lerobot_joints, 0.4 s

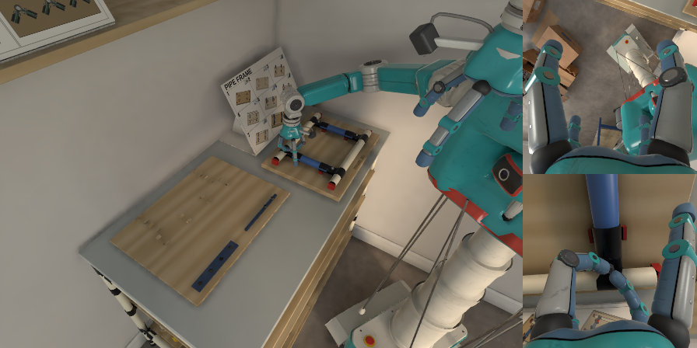R joints -17 66 9 90 71 -83 11, 252 -629 853, -3 6 -100, 94 -35 -5, 5, tips 0 -10 111, 86 0 117, 0 9 110, -87 0 116. L joints 132 18 -76 41 -57 115 -31, 418 -18 1390, 0 0 -100, 0 -100 0, 126, tips 0 73 123, 73 0 123, 0 -73 123, -73 0 123. Torso joints 523. Base. Camera 770 129 1616, -33 -64 -70, -89 45 0
{"right_j1.pos": -17.1, "right_j2.pos": 66.4, "right_j3.pos": 8.6, "right_j4.pos": 89.5, "right_j5.pos": 71.1, "right_j6.pos": -83.5, "right_j7.pos": 11.0, "right_grip.pos": 4, "right_thumb_x.pos": 0.0, "right_thumb_y.pos": -9.6, "right_thumb_z.pos": 111.1, "right_index_x.pos": 85.7, "right_index_y.pos": 0.0, "right_index_z.pos": 117.0, "right_middle_x.pos": 0.0, "right_middle_y.pos": 8.7, "right_middle_z.pos": 110.1, "right_ring_x.pos": -87.0, "right_ring_y.pos": 0.0, "right_ring_z.pos": 115.9, "left_j1.pos": 132.0, "left_j2.pos": 18.5, "left_j3.pos": -76.0, "left_j4.pos": 41.3, "left_j5.pos": -56.7, "left_j6.pos": 114.7, "left_j7.pos": -30.7, "left_grip.pos": 100, "left_thumb_x.pos": 0.0, "left_thumb_y.pos": 72.7, "left_thumb_z.pos": 123.1, "left_index_x.pos": 72.8, "left_index_y.pos": 0.0, "left_index_z.pos": 123.1, "left_middle_x.pos": 0.0, "left_middle_y.pos": -72.8, "left_middle_z.pos": 123.1, "left_ring_x.pos": -72.8, "left_ring_y.pos": 0.0, "left_ring_z.pos": 123.1, "t1.pos": 523.3, "forward.pos": 0.0, "left.pos": 0.0, "turn_left.pos": 0.0}

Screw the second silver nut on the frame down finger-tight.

{"right_j1.pos": -18.0, "right_j2.pos": 70.2, "right_j3.pos": 6.6, "right_j4.pos": 90.2, "right_j5.pos": 74.6, "right_j6.pos": -81.1, "right_j7.pos": -23.9, "right_grip.pos": 0, "right_thumb_x.pos": 0.0, "right_thumb_y.pos": -4.7, "right_thumb_z.pos": 106.2, "right_index_x.pos": 83.0, "right_index_y.pos": 0.0, "right_index_z.pos": 118.7, "right_middle_x.pos": 0.0, "right_middle_y.pos": 2.7, "right_middle_z.pos": 105.1, "right_ring_x.pos": -79.1, "right_ring_y.pos": 0.0, "right_ring_z.pos": 120.0, "left_j1.pos": 132.0, "left_j2.pos": 18.5, "left_j3.pos": -76.0, "left_j4.pos": 41.3, "left_j5.pos": -56.7, "left_j6.pos": 114.7, "left_j7.pos": -30.7, "left_grip.pos": 100, "left_thumb_x.pos": 0.0, "left_thumb_y.pos": 72.7, "left_thumb_z.pos": 123.1, "left_index_x.pos": 72.8, "left_index_y.pos": 0.0, "left_index_z.pos": 123.1, "left_middle_x.pos": 0.0, "left_middle_y.pos": -72.8, "left_middle_z.pos": 123.1, "left_ring_x.pos": -72.8, "left_ring_y.pos": 0.0, "left_ring_z.pos": 123.1, "t1.pos": 523.4, "forward.pos": 0.0, "left.pos": -0.1, "turn_left.pos": 0.0}
